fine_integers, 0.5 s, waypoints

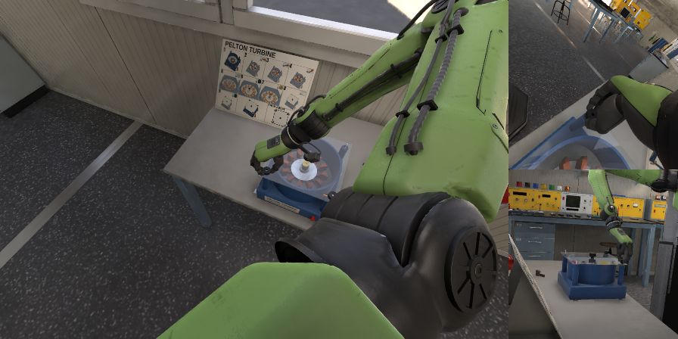R 372 -294 175, 0 0 -100, 62 79 0, 17, tips 15 30 124, 24 61 126, 7 63 126, -10 43 55. Base. Head -37 57. Camera 105 -42 748, 43 -33 -84, -61 -80 0
37171,-29443,17511,-10295,-29664,13,1684,1514,3026,12390,2416,6087,12599,656,6332,12569,-1014,4323,5541,0,0,0,-6508,10005

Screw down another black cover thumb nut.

37144,-29497,17431,-15629,-27291,77,113,1814,5026,11690,2159,4888,12162,537,5141,12069,-1011,4282,5579,-1,0,1,-6503,10004
